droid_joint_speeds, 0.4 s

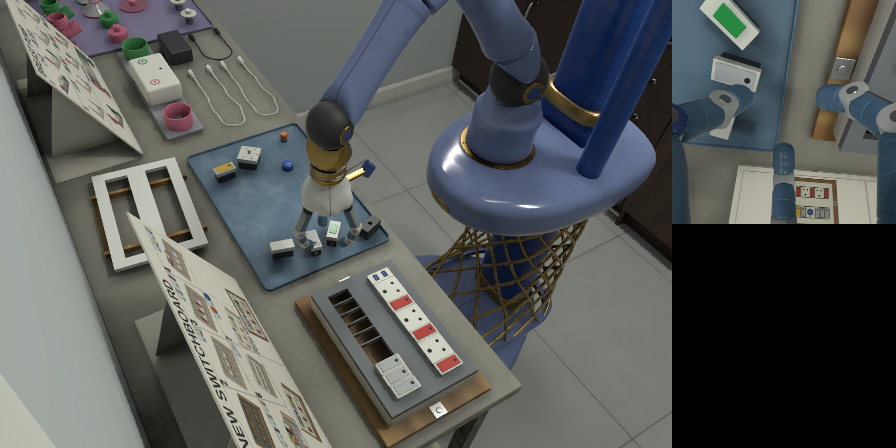R joints 8 31 20 103 -13 49 -51, 518 58 100, 0 0 -100, 37 93 0, 51, tips 0 -33 147, 29 17 147, -29 17 147. Torso joints 523. Base. Camera 891 677 927, -36 -57 -74, -87 49 5

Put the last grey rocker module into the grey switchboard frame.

[0.25, 0.09, 0.03, 0.11, -0.12, -0.18, -0.56, 0.64, 0.000, 0.000, 0.000, 0.000, 0.000, 0.000, 0.000, 0.000, 0.000, 0.000, 0.000, 0.000, 0.000]
